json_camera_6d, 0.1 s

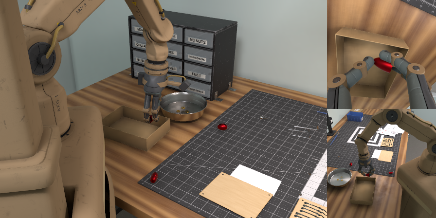R -27 18 935, -6 89 44, -24 42 -88, 14, tips 0 -17 122, 10 4 122, -10 19 123. Camera 536, -1 -88 -47
{"arm": {"position": [-0.027, 0.018, 0.935], "rotation": [0.968, 0.162, -0.192, -0.243, 0.417, -0.876], "gripper": 0.014, "thumb": [0.000, -0.017, 0.122], "index": [0.010, 0.004, 0.122], "middle": [-0.010, 0.019, 0.123]}}

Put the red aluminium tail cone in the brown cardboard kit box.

{"arm": {"position": [-0.035, 0.018, 0.947], "rotation": [0.968, 0.164, -0.191, -0.243, 0.418, -0.875], "gripper": 0.000, "thumb": [0.000, -0.015, 0.121], "index": [0.010, 0.004, 0.122], "middle": [-0.010, 0.014, 0.122]}}
